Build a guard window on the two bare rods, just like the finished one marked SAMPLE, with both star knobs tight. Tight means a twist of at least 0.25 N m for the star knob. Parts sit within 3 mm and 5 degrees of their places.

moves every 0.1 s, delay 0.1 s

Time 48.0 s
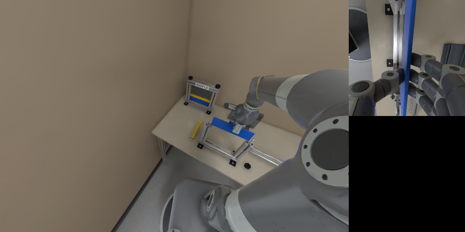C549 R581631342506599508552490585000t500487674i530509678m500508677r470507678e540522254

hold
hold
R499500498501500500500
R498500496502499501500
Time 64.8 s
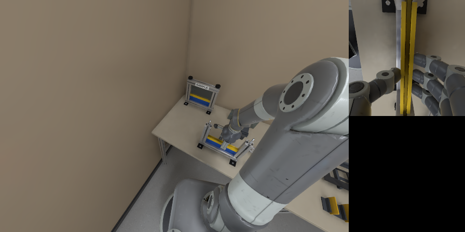C549 R578673341504600506554493584016t500478675i530517678m500518678r470519678e552527279

Rt500497500i500503500m500503500r500503500
Rt500496500i500504500m500504500r500504500
Rt500489500i500512500m500511500r500510500
Rt500492500
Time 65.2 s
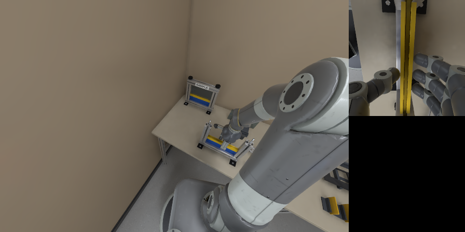C549 R578673341504600506554493584023t500475675i530521678m500521678r470522678e552527279

Ri500508500r500507500
hold
R500497500
R500491500
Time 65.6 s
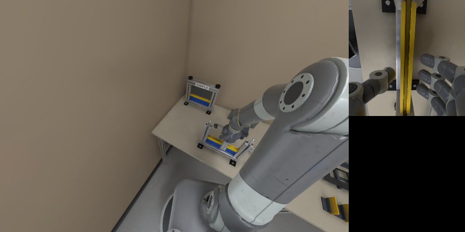C549 R578672341504600506554493584039t500468675i530530678m500530678r470530678e552527279

R501483501
R505472504503500498500
R512467511507500496500i500499500
R520471519510500494500
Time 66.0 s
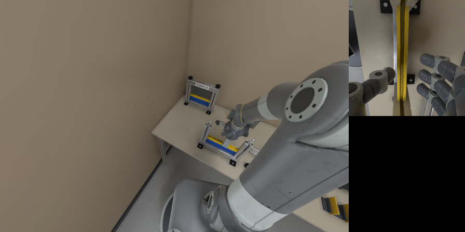C549 R581661344507599511554487583039t500468675i530530678m500530678r470530678e548524270

R527479528513500492500t500501500m500499500r500499500
R532486533514500491500t500504499i500497499m500497499r500497499
R534492533515500491500t500501500i500499500m500499500r500499500
R535497533515500491500t500506499i500496499m500496499r500497499
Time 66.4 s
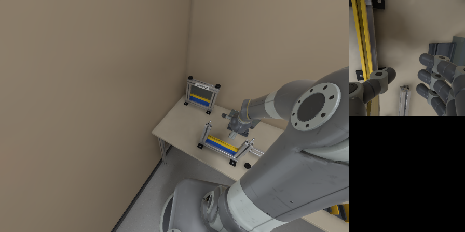C549 R592654355517594528551467579036t500469675i530529678m500529678r470529678e548524268

R536500533515499491500t500500501i500499500m500499500r500500501
R536502534516499491500t500506499i500496499m500496499r500497499
R536502533516500491500t500501500i500499500m500499500r500500501
R536503532515500491500t500506498i500496499m500496499r500496499
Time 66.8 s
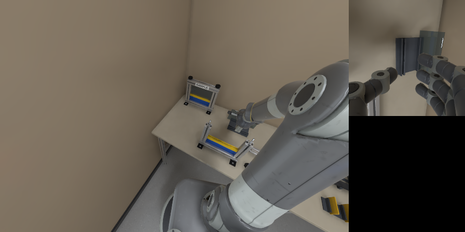C549 R610654372530581550544441568029t500473675i530526677m500526677r470527678e555527278

R537503532512500492500t500498501i500501501m500501501r500500501
R537502532507500495500
R536501531504500497500
R532501528i500501500m500501500
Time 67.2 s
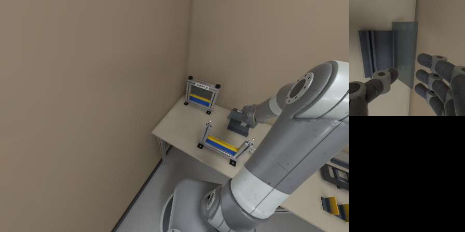C549 R627654387536572559539431561031t500472676i530526678m500526678r470527678e565533288

R526502523
R518503516
R509503509
R503501503
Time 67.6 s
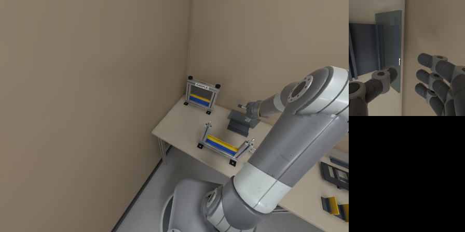C549 R635655394536572560538430561032t500472676i530527678m500527678r470527678e571537292

hold
hold
R501503502498500501500
R502505505496500503500
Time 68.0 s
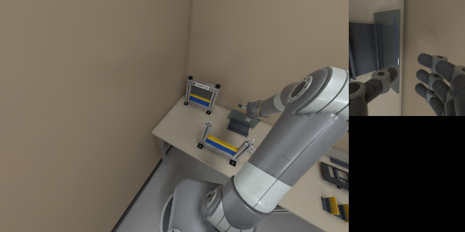C549 R635655394536572559538430561032t500472676i530527678m500527678r470527678e572537293

R503507507492500505500
R504508507488500507500e517510506
R504507508486500508500
R506507508485500509500
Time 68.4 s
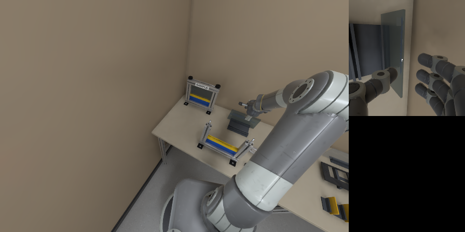C549 R637659397530582549544443570032t500472676i530527678m500527678r470527678e577541295

R505508509485499509500
R505508510484499509500
R505507511484500509500
R505507510485500509500
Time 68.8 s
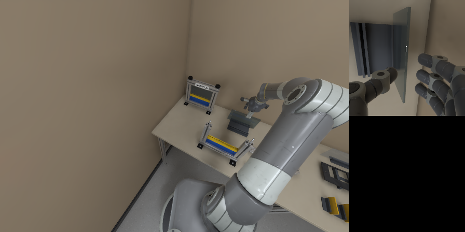C549 R639663401517595528549468581032t500472676i530527678m500527678r470527678e585550303

R505509509486500509500
R504512507487500508500t500504500i500496500m500496500r500495500
R501519504492500504500t500505500i500495500m500495500r500494500
R499524501i500495500m500495500r500494500
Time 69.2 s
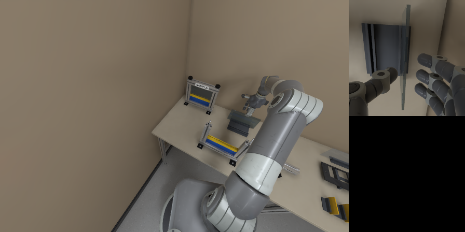C549 R640667404505600508552491585029t500473676i530525678m500525678r470525679e590566315

R499520499500501500500t500505500i500495500m500495500r500494499
R500514499t500505500i500495500m500495500r500494500
R501507500t500505500i500495500m500495500r500494500
Rt500505500i500495500m500495500r500495500
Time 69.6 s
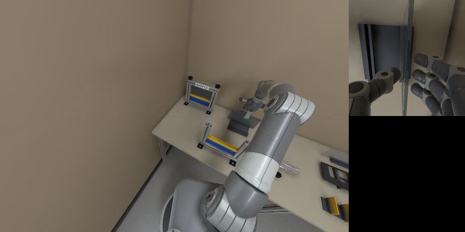C549 R640676404504600507552492585016t500479676i530518678m500519678r470517678e592571318

Rt500505500i500495500m500495500r500494500
Rt500505500i500495500m500495500r500494500
Rt500505500i500495500m500495500r500495500
Rt500505500i500495500m500495500r500494500
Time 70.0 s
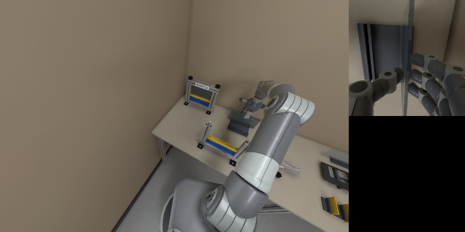C549 R640676404505600507552491585005t500484676i530513678m500513678r470511679e592571318

Rt500499500i500495500m500495500r500499499
Rt500501500i500499500m500499500r500498499
Rt500512494i500495497m500495497r500493496
R500499500t500524488i500490495m500490495r500487495
R500494500t500531483i500485493m500485493r500483493
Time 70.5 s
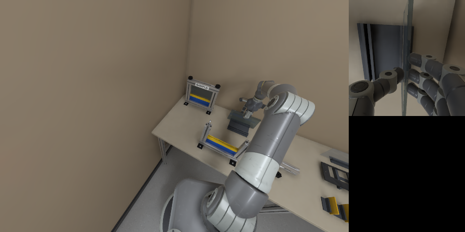C549 R640675404505600507552491585003t500484676i530510678m500510678r470510678e592571318

R500485500
R500474500i500485493r500483492
R500467500
R500471500
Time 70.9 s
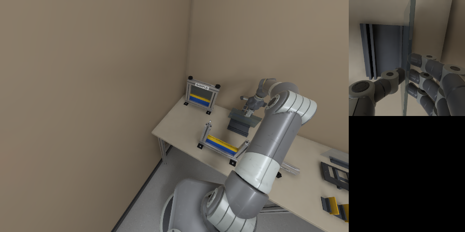C549 R640668404505600508552491585000t500487675i530510678m500510678r470509678e590567317

R499480500
R499490500
hold
hold
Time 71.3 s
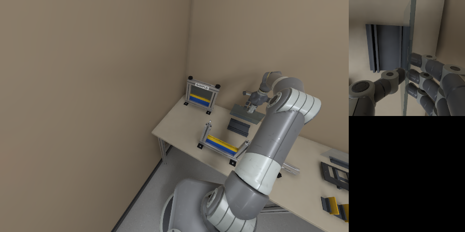C549 R640660404505600507552491585000t500487675i530510678m500510678r470509678e589566316

hold
R496495496
R490489492
R481480485
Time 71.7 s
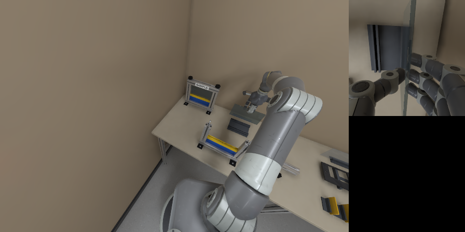C549 R639659403505600507552491585000t500487675i530510678m500510678r470509678e589565315

R473474479
R469469475
R467467473
R467466471
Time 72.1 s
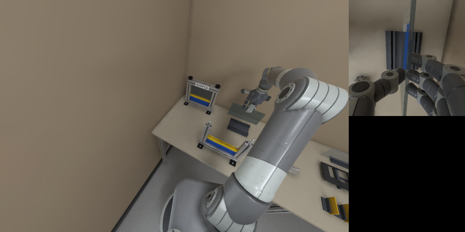C549 R625646392505600508552490585000t500487675i530510678m500510678r470509678e579546303

R467466470499499500500
R468466470
R468466471
R469467470500500501500
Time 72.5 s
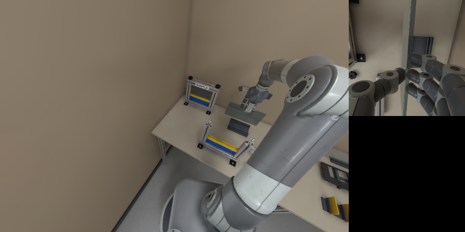C549 R611631379506599508552490585000t500487675i530510678m500510678r470509678e566533288

R469467469
R469466469
R469467470
R469468469
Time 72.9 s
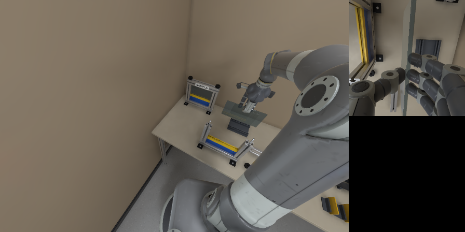C549 R597617365506599509552489585000t500487675i530510678m500510678r470509678e553525272

R470467468499500500500
R470467467
R470469467
R472472470
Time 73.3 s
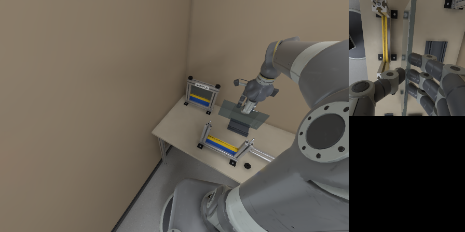C549 R586605353506599510552488585000t500487675i530510678m500510678r470509678e543522259

R476477473
R484489481
R492502489
R497516496
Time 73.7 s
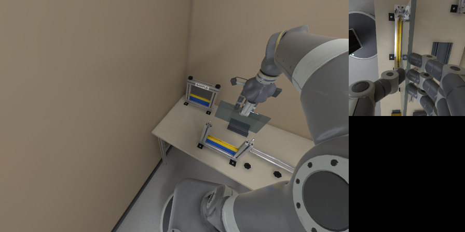C549 R576599342506599509551489585000t500487675i530510678m500510678r470509678e532522246

R499526500
R500532500
R500533500
R500527500
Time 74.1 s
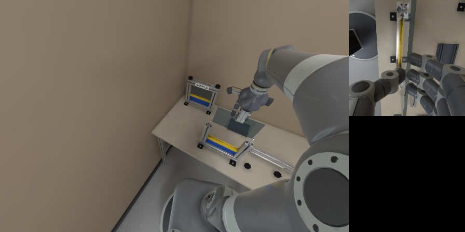C549 R576610342506599508552490585000t500487675i530510678m500510678r470509678e533522247

R500518500
R500508500
hold
hold
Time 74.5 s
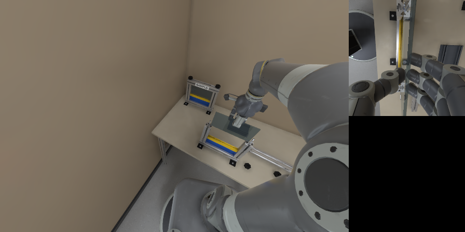C549 R576617342506599508552490585000t500487675i530510678m500510678r470509678e534522249

R499502500501499499500
R499505500
R499507499
R500508500
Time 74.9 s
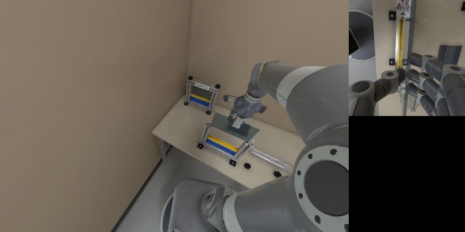C549 R576619342506599509551489585000t500487675i530510678m500510678r470509678e534522248

R500507500
R500506500
hold
Rt500528485i500484493m500485493r500484493
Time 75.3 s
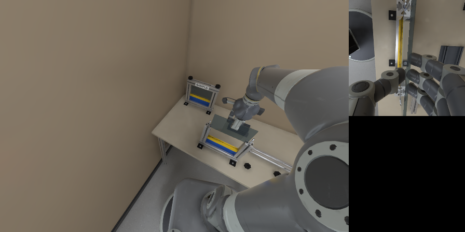C549 R576622342506599509551489585000t500487675i530510678m500510678r470509678e535522249

hold
hold
R500505500
R500512500
R500522500
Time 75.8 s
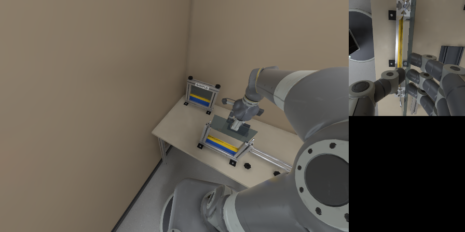C549 R576624342506599509551489585000t500487675i530510678m500510678r470509678e535522250

R500531500
R500535499
R500533499
R500525500
